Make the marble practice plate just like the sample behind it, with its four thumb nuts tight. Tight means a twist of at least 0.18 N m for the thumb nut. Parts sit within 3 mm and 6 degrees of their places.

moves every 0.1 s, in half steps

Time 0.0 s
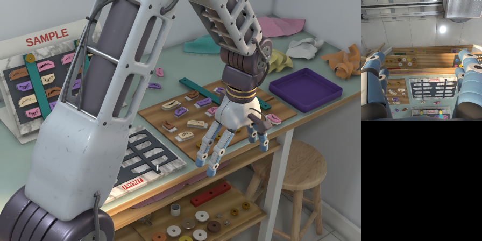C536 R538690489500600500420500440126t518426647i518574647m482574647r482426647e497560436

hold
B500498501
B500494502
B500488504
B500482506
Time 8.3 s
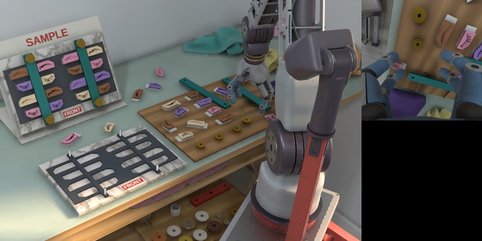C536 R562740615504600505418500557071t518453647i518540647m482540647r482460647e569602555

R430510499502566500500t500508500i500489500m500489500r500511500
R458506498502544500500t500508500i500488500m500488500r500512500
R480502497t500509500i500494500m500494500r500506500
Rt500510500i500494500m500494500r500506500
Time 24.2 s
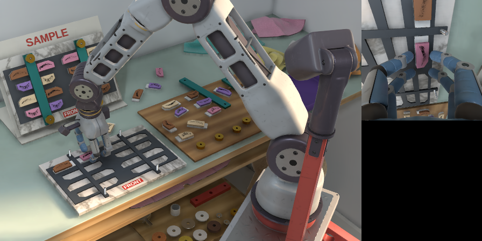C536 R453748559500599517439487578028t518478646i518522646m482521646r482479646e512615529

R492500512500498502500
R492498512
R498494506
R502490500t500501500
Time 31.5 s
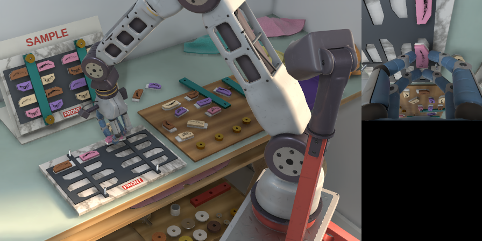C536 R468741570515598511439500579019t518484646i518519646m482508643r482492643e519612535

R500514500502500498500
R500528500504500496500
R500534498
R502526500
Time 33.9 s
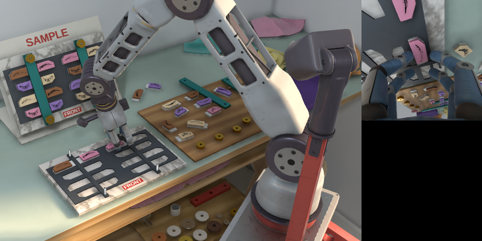C536 R470747573521595524457487589028t518478647i518522646m482521647r482479647e514616534

R496494506
R502490500
R504490498500502500500
hold
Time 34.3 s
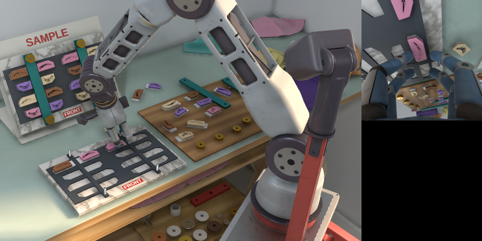C536 R470746573521595524457487589028t518478647i518522646m482522647r482478647e514615534

hold
hold
R500490498
R502478500500502500500t500498500i500502500m500502500r500498500
R508468512500518500500
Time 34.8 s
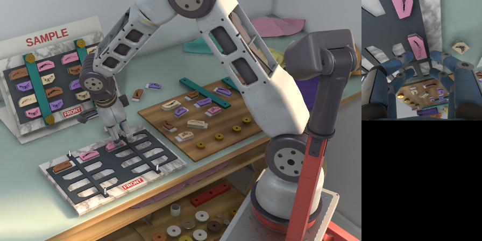C536 R470744573521595524457487590028t518478647i518522646m482522647r482478647e516614533

R515466527498542502500
R522468543496570504500
R528472553494588506500
R534482561494598508500
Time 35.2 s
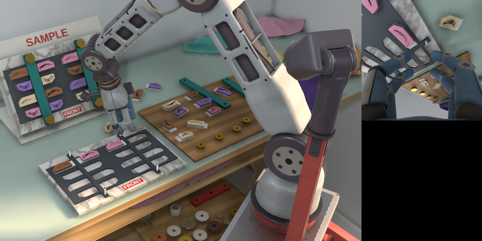C536 R474738578526596514491488599032t518476647i518524646m482524647r482476647e519613539

R541490564496600510500
R545496566498602510500
R547498568500602508500
R545500568502600508500
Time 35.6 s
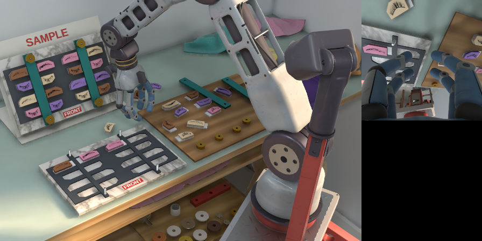C536 R483736592521598492565492575032t518476647i518524646m482524647r482476647e526614550

R541502566504600508500
R538506563506600508500
R538510563506600508500
R540512562508600506500
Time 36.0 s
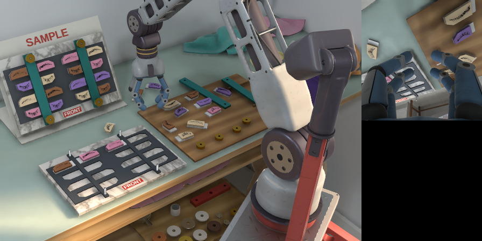C536 R491737605507599486599495515032t518476647i518524646m482524647r482476647e534615559

R540512562508600504500
R540514560510600502500
R538518559510596502500
R532516549508580500500
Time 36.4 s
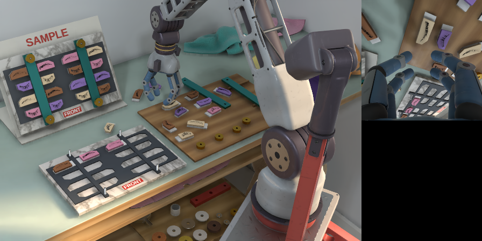C536 R499740618496600491585499448032t518476647i518524646m482524647r482476647e540615564

R521510535506560500500
R511504520504532498500
hold
R500502502502502500500
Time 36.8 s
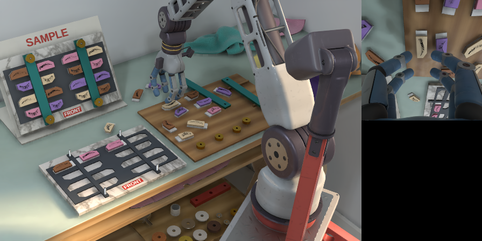C536 R502741623495600495568500426032t518476647i518524646m482524647r482476647e542616566

hold
R500500500500500500500
R500510500
R500532498
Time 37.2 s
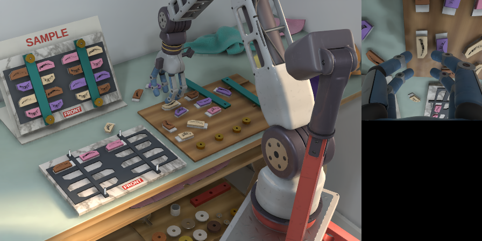C536 R502742623495600495567500426032t518476647i518524646m482524647r482476647e541616566

R500548498500502500500
R500546502
R500532504t500504500i500497500m500496500r500504500
R500520502t500505500i500495500m500495500r500505500
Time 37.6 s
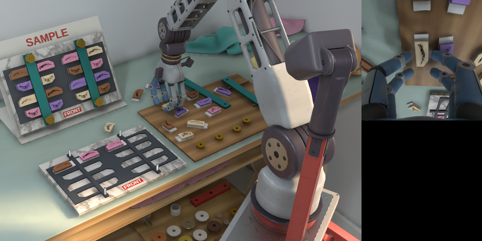C536 R502750623495600495567500425032t518476647i518524646m482524647r482476647e539620570

R500508500t500505500m500495500r500505500
R502504500t500504500i500495500m500495500r500505500
Rt500502499i500498499m500497499r500503499
Rt500505498i500493498m500493498r500507498
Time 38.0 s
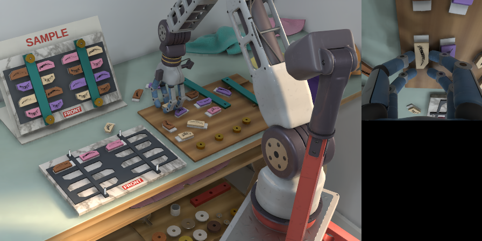C536 R502752623495600495567500425022t518482647i518519646m482517646r482483647e539620570

Rt500508497i500489496m500490496r500511496
hold
R498492500t500508498i500488497m500494498
R498482500500496500500
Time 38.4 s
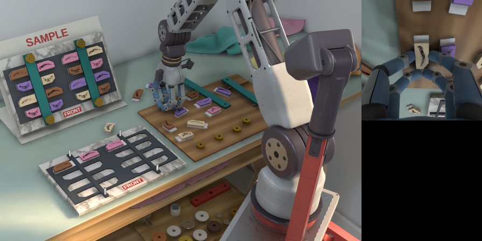C536 R502752623495600495567500425019t518483646i518518646m482508643r482492643e539620570

R498472496500478500500
R496466492500456500500t500508497i500489496
R491460482498426500500t500507497i500490496m500501500r500499500
R485458473498404500500t500506498i500492497m500502501r500498501
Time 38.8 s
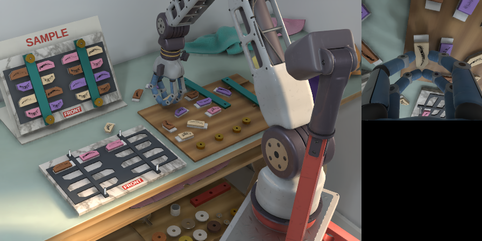C536 R501745621496600494585500448019t518483646i518518646m482507643r482493643e540617567

R481458463498392500500t500505498i500493497m500503501r500497501
R480462459498392500500t500507498i500491497m500500501r500500501
R482472453496390500500i500489496m500498499r500502499
R482482449496390500500t500508497i500488496m500497499r500503499
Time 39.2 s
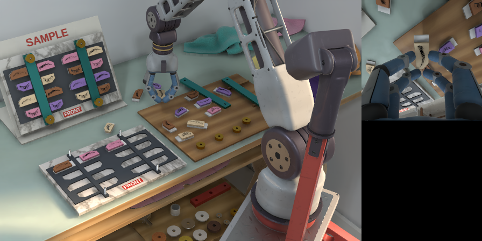C536 R497737613502600491598500520019t518483647i518518646m482509644r482492644e539613560

R480490445496390498500t500507497i500489496m500499499r500501499
R478494443498392498500t500506497i500491497m500501500r500499500
R478498443498392498500t500505498i500492498m500502501r500498501
R478502443498390500500t500507498i500490497m500499500r500501500
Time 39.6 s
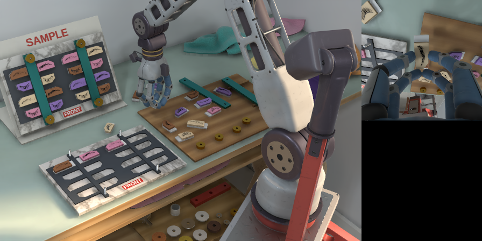C536 R494736603508599494564500577019t518483646i518518646m482508643r482492643e535611553

R480508445498390498500i500489496m500498499
R480512447500392498500t500509497i500487496m500497499r500503499
R482518449500392498500i500488496
R484520451500394498500t500508498i500489497m500499500r500501500
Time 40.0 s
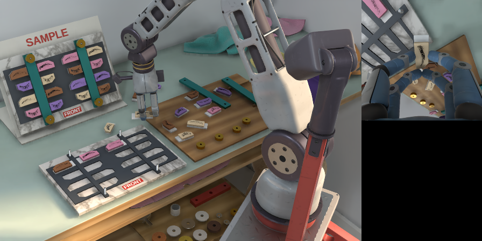C536 R489738591512599502484500599019t518483646i518518646m482507643r482493643e532609546

R488520460500412498500t500507498i500491497m500501500r500499500
R491514470500436500500t500506498i500492498m500502501r500498501
R495508484498464500500t500504498i500493498m500504501r500497501
Rt500503499i500495499m500504502r500496502
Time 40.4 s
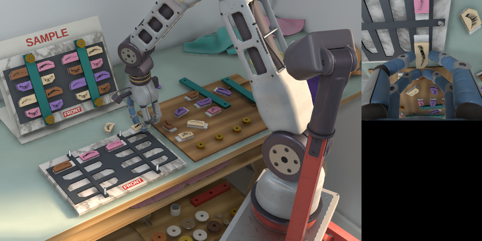C536 R487741585510599508440500580020t518483647i518519647m482509644r482491644e531608542

Ri500496499m500504502r500496502
Rt500504498i500493498m500501500r500499500
Rt500505499
R500508500502500502500t500504499i500494498r500499500
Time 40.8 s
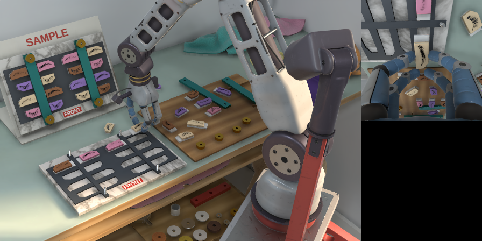C536 R487741585511599507439501579020t518483647i518519647m482511645r482489645e531608543

R500526500t500506498i500491497m500497499r500503499
R500536498i500490497
R498536498i500491497m500498500r500502499
R498524498t500505498i500492497m500501500
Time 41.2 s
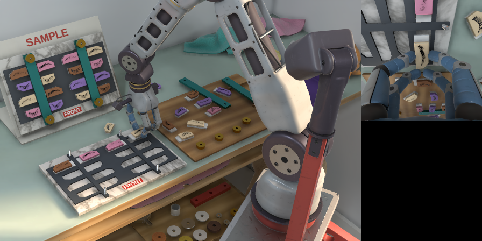C536 R487747585510599508439500579020t518483647i518519647m482509644r482491644e528610545

R496514496t500504499i500493498m500502501r500498501
R494504494i500494498m500503501r500497501
R494500494m500501501r500498501
R494498496t500503499i500497499r500500499
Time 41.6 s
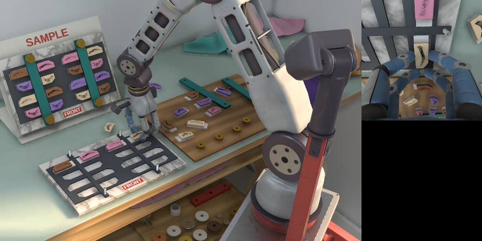C536 R486749584510599508439500579020t518482647i518518647m482511645r482489645e526611545

Rt500501500i500500501m500499499r500502499
R498500498t500499500i500501500r500501500
Rm500500499r500499500
Rt500499499i500501499m500502500
